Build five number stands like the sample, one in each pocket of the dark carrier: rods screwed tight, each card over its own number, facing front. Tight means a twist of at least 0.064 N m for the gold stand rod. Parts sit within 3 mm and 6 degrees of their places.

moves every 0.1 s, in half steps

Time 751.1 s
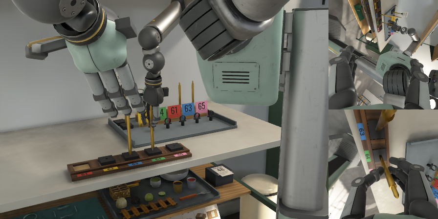C515 R486594549494599516462483591006t500494643i523522647m500517646r477522647e519490596 L482517387517547587491413549126t500576645i523426647m500426647r477426647e555462337

R503502501e498496496
R503502501
hold
hold
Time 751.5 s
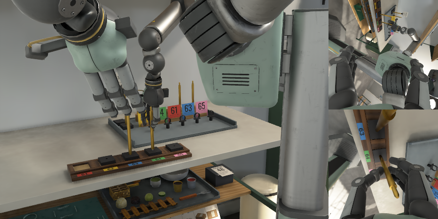C515 R486594549494599516462483591006t500494643i523522647m500517646r477522647e519489595 L482517387517547587491413549126t500576645i523426647m500426647r477426647e556464337

hold
R501500502497500499500
R501500502495500498500
R503500501492500497500
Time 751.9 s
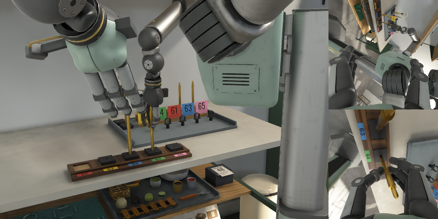C515 R486594549495599513462486591006t500494643i523522647m500517646r477522647e520490596 L482517387517547587491413549126t500576645i523426647m500426647r477426647e555464337

R503500501490500498500
R503500501489500496500
R503500501489500496500
R503500501489500496500
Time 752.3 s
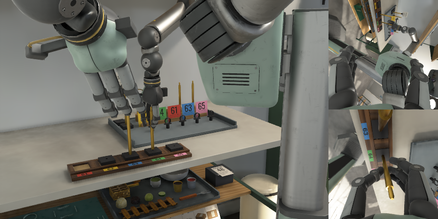C515 R486594549498600506461494592006t500494643i523522647m500517645r477522647e524491598 L482517387517547587491413549126t500576645i523426647m500426647r477426647e555464337

R503500501489500496500
R503500501492500497500
R503500501495500498500
hold
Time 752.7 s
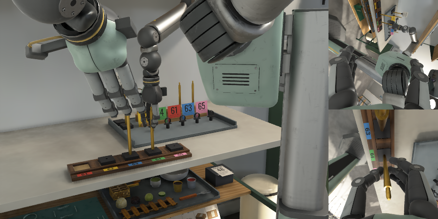C515 R486594549500600501461499592006t500494643i523522647m500517645r477522647e527491600 L482517387517547587491413549126t500576645i523426647m500426647r477426647e555464337

R503500501497500499500
hold
hold
R502500499500516500500
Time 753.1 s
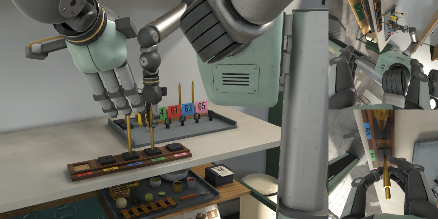C515 R486594549500600501462500593006t500494643i523522647m500517645r477522647e528491600 L482517387517547587491413549126t500576645i523426647m500426647r477426647e555464337

R501500497500534500500
R501500497498550501500
R499500498498564501500e497500499
R499500498500580500500
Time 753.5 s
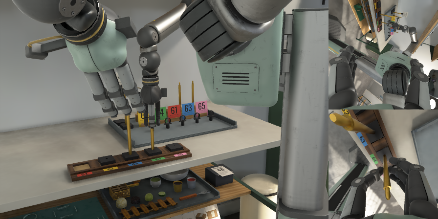C515 R485594549500600500503500600006t500494643i523522647m500517645r477522647e528492600 L482517387517547587491413549126t500576645i523426647m500426647r477426647e555463337

R499502498500592500500
R499500498498596501500
R498500501498596501500e503504501
R499500503500596500500
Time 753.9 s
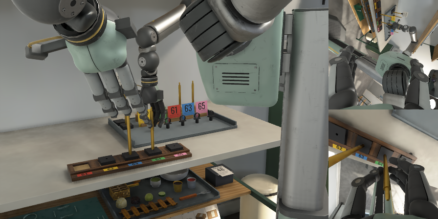C515 R484594549500600500568500573006t500494643i523522647m500517645r477522647e527493600 L482517387517547587491413549126t500576645i523426647m500426647r477426647e555463337

R500500504500598500500
R500500504498598501500
R500500504498598501500e505504502
R501502506500598500500
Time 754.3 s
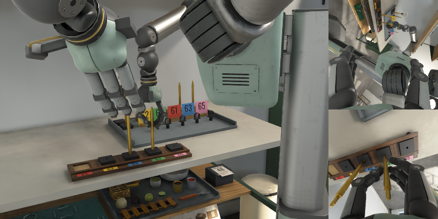C515 R484594550500600499600500509006t500494643i523522647m500517645r477522647e528494600 L482517387517547587491413549126t500576645i523426647m500426647r477426647e555464337

R501502506500598500500
R503500507500598500500
R505500507500598500500e506504504
R505500507500596500500
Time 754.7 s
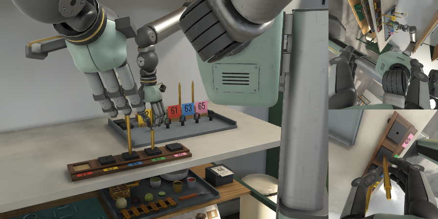C515 R484594551500600500580500440006t500494643i523522647m500517645r477522647e529496601 L482517387516547587491413549126t500576645i523426647m500426647r477426647e555463337

R504500505501596502500
R506500504501596502500
R508500503500598500500e505502502
R507500501500598500500
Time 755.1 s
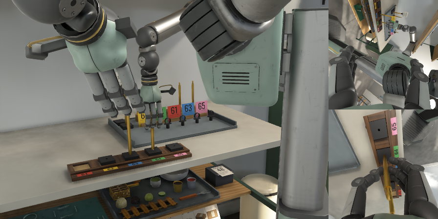C515 R485594551500600500520500402006t500494643i523522647m500517645r477522647e530497602 L482517387517547587491413549126t500576645i523426647m500426647r477426647e555463337

R507500501500598500500e499492498
R507500501500598500500e499486498
R506500499500598500500
R508500499500598500500
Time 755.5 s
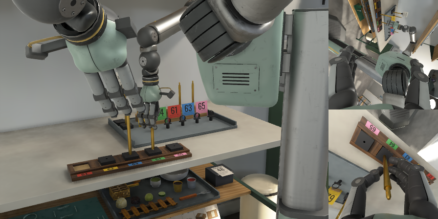C515 R486594551500600500450500414006t500494643i523522647m500517645r477522647e531496602 L482517387517547587491413549126t500576645i523426647m500426647r477426647e555463337

R508500499500598500500e503502501
R505500498500596500500
R505502496500596500500
R505502496500598500500
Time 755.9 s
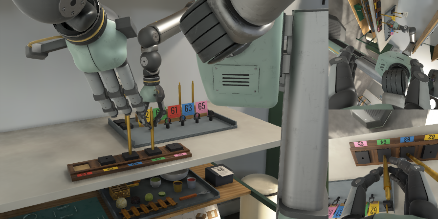C515 R486595551500600500405500469006t500494643i523522647m500517645r477522647e531497602 L482517387517547587491413549126t500576645i523426647m500426647r477426647e556464337

R505500496500594500500e498502501
R505500496500584500500
R502500495500570500500
R503500497500548500500
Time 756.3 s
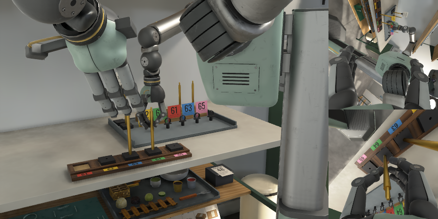C515 R487595550500600500404500526006t500494643i523522647m500517645r477522647e531498602 L482517387517547587491413549126t500576645i523426647m500426647r477426647e555463337

R504500498500530500500
hold
R502500499500504500500
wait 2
Rt500490501m500505500
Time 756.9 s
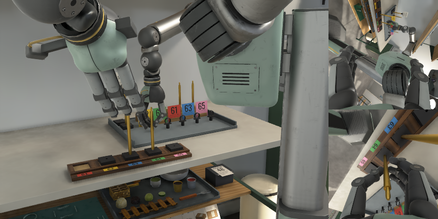C515 R487595550500600501407500536006t500494643i523522647m500517645r477522647e531498602 L482517387517547587491413549126t500576645i523426647m500426647r477426647e555463337

Rt500491500m500506500
Rt500493499m500505499
Rt500490500m500506499
Rt500492501m500502500
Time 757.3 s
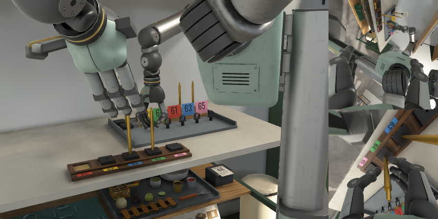C515 R487595550500600501407500536020t500485643i523522647m500523644r477522647e531498602 L482517387517547587491413549126t500576645i523426647m500426647r477426647e555463337

Rt500495502m500500502
Rm500498502
hold
hold
hold
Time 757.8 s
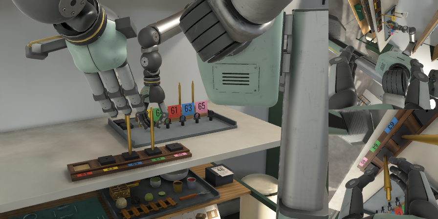C515 R487595550500600501407500536025t500480645i523522647m500523646r477522647e531498602 L482517387517547587491413549126t500576645i523426647m500426647r477426647e555463337

R498500501500484500500
R495500502500464500500e495492498
R495498504500434500500
R499498503500406500500
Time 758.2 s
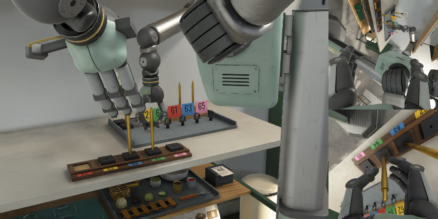C515 R485595550500600501400500500025t500480645i523522647m500523646r477522647e530497602 L482517387517547587491413549126t500576645i523426647m500426647r477426647e556464337

R501498502500392500500e497492499
R503500501500390500500
R501500502500392500500
R501500502500390500500e497494499
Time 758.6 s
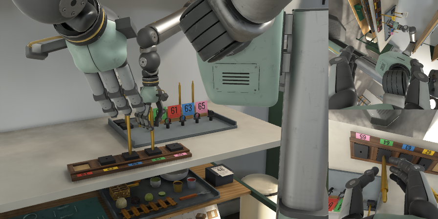C515 R486595550500600500432500427025t500480645i523522647m500523646r477522647e530497602 L482517387517547587491413549126t500576645i523426647m500426647r477426647e555463337

R499498503500390500500
R500500500500392500500
R502500499500390500500e497494497
R500498500500390500500
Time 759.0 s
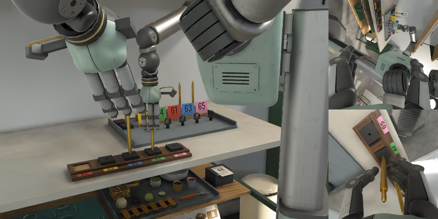C515 R485595551500600500507500400025t500480645i523522647m500523646r477522647e529495601 L482517387517547587491413549126t500576645i523426647m500426647r477426647e555463337

R500498500500390500500
R502498499500392500500e495490498
R502500499500390500500
R500500500501392502500
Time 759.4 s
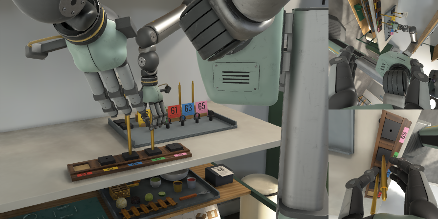C515 R485595551500600500577500437025t500480645i523522647m500523646r477522647e528493601 L482517387517547587491413549126t500576645i523426647m500426647r477426647e555462337

R502500499500390500500e497492499
R504498498500392500500
R502498499500390500500
R504500498500390500500e497492497
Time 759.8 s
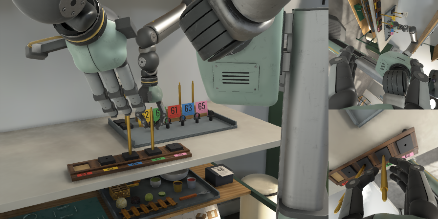C515 R485595550500600500599500512025t500480645i523522647m500523646r477522647e528492600 L482517387517547587491413549126t500576645i523426647m500426647r477426647e555463337

R502500499500390500500
R502498499500390500500
R504498500500392500500e499490498
R506500499500392500500
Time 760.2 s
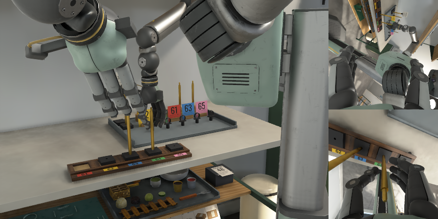C515 R485595550501600500559500581025t500480645i523522647m500523646r477522647e527490600 L482517387517547587491413549126t500576645i523426647m500426647r477426647e555463337

R504498500500392500500
R503498501500390500500e499490498
R503500501498390501500
R504500500500394500500
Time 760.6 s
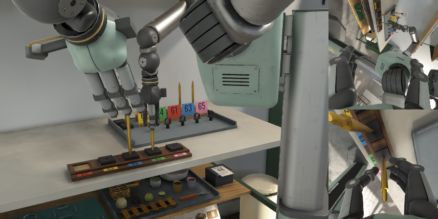C515 R485595550500600500481500598025t500480645i523522647m500523646r477522647e527489599 L482517387517547587491413549126t500576645i523426647m500426647r477426647e556464337

R504498500500410500500e497490499
R503498501500430500500
R503498501500450500500
R504500500500470500500
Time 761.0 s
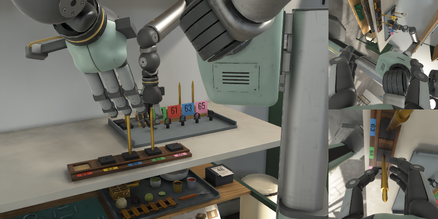C515 R485595550500600500438500578025t500480645i523522647m500523646r477522647e527488599 L482517387517547587491413549126t500576645i523426647m500426647r477426647e555463337

R503498501500486500500
hold
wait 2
Rt500509500m500493500
Rm500489497
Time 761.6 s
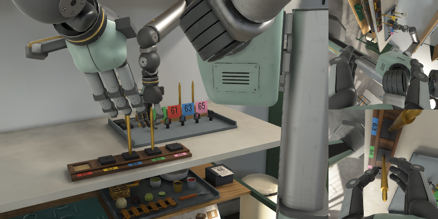C515 R485595550500600500435500576022t500482645i523522647m500521646r477522647e527487599 L482517387517547587491413549126t500576645i523426647m500426647r477426647e555463337

Rt500509500m500489497
Rm500489496
Rt500504500m500490496
Rt500506499m500490496
Rt500508498
Rt500510496
Rt500511495
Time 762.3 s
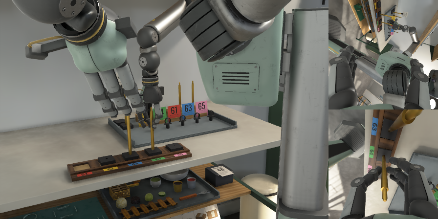C515 R485595550501600500435500576007t500489646i523522647m500514645r477522647e527487599 L482517387517547587491413549126t500576645i523426647m500426647r477426647e555463337

R503500501t500512494
hold
hold
R502500499500514500500
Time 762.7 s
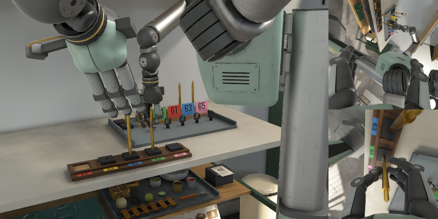C515 R485595550500600500435500576007t500491645i523522647m500515645r477522647e527488599 L482517387517547587491413549126t500576645i523426647m500426647r477426647e555463337

R504500498500536500500
R502498499500566500500
R500498500500594500500e500504500
R498500501500608500500
